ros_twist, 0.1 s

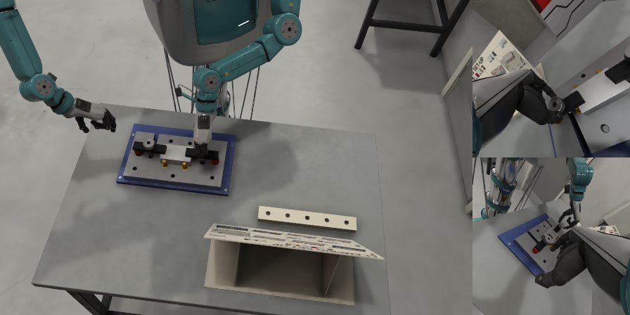R 211 -458 182, 0 0 -100, 40 92 0, 41, tips 15 8 124, 15 85 125, 6 43 74. L 357 -196 109, 0 0 -100, -90 44 0, 19, tips 12 -21 125, 19 -66 126, 7 -45 70. Base. Camera 1033 -456 1180, -47 27 -84, 44 90 4

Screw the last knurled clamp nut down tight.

right_twist: {linear: {x: 0.000, y: 0.000, z: 0.000}, angular: {x: 0.00, y: 0.00, z: 0.00}}
right_gripper: {position: 0.041}
right_thumb: {thumb_x: 0.000, thumb_y: 0.000, thumb_z: 0.000}
right_index: {index_x: 0.000, index_y: 0.000, index_z: 0.000}
right_middle: {middle_x: 0.000, middle_y: 0.000, middle_z: 0.000}
left_twist: {linear: {x: 0.000, y: 0.000, z: 0.000}, angular: {x: 0.00, y: 0.00, z: 0.00}}
left_gripper: {position: 0.002}
left_thumb: {thumb_x: -0.023, thumb_y: -0.012, thumb_z: -0.001}
left_index: {index_x: 0.009, index_y: 0.014, index_z: 0.000}
left_middle: {middle_x: 0.000, middle_y: 0.000, middle_z: 0.000}
cmd_vel: {linear: {x: 0.000, y: 0.000}, angular: {z: 0.00}}
